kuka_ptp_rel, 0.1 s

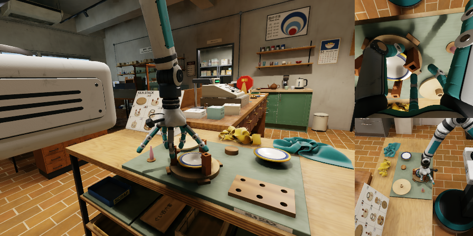R joints -5 38 122 0 19 -25, 482 40 89, 0 0 -100, 86 50 0, 68, tips 0 -43 147, 112 -36 130, 24 33 147, -25 34 147, -111 -36 130. Torso joints 849. Base. Camera 40 -279 325, 81 54 -22, 55 -84 -4

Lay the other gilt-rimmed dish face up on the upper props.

PTP_REL {A1 -0.01, A2 -0.16, A3 0.06, A4 0.01, A5 0.09, A6 0.01}
GRIP(89.3)
SET_thumb({thumb_x 0.0, thumb_y -3.6, thumb_z 0.0})
SET_middle({middle_x 2.1, middle_y 2.8, middle_z 0.0})
SET_ring({ring_x -2.1, ring_y 3.0, ring_z 0.1})
